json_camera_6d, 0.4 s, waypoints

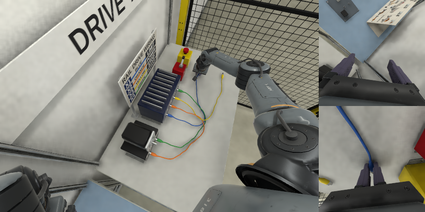R 295 -248 1012, 15 6 99, -93 -32 16, 14. L -258 283 305, -25 75 61, -92 1 -39, 94. Base. Head -46 63. Camera 806, 0 -45 -89
{"right": {"position": [0.295, -0.248, 1.012], "rotation": [-0.323, 0.946, -0.011, -0.934, -0.317, 0.163], "gripper": 0.014}, "left": {"position": [-0.258, 0.283, 0.305], "rotation": [0.296, 0.658, -0.692, -0.922, 0.009, -0.386], "gripper": 0.094}, "base": [0.000, 0.000, 0.000], "head": [-0.799, 1.100]}

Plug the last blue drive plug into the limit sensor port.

{"right": {"position": [0.285, -0.251, 0.965], "rotation": [0.061, 0.998, -0.034, -0.998, 0.060, -0.031], "gripper": 0.000}, "left": {"position": [-0.258, 0.283, 0.305], "rotation": [0.296, 0.658, -0.692, -0.922, 0.009, -0.386], "gripper": 0.094}, "base": [0.000, 0.000, 0.000], "head": [-0.797, 1.100]}
